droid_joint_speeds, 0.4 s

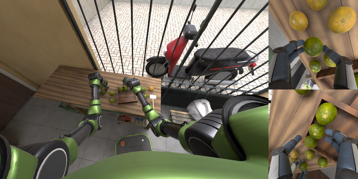R joints -19 12 92 12 -46 166, 630 -3 84, 27 15 -95, -83 -47 -31, 65, tips 0 -41 145, 12 41 147, -12 41 147. L joints 1 23 79 17 -88 130, 603 233 63, -20 24 -95, 60 -73 -31, 46, tips 0 32 145, 12 -32 146, -12 -31 146. Torso joints 633. Base. Camera 103 -9 845, 53 -8 -85, -15 -99 0

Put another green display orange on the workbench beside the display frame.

[0.00, 0.00, -0.03, 0.01, 0.01, 0.00, 0.48, 0.000, 0.000, 0.000, 0.000, 0.000, 0.000, 0.000, 0.000, 0.000, 0.00, -0.01, -0.02, 0.00, 0.02, -0.01, 0.75, 0.000, 0.000, 0.000, 0.000, 0.000, 0.000, 0.000, 0.000, 0.000, 0.000, 0.000, 0.000, 0.000]
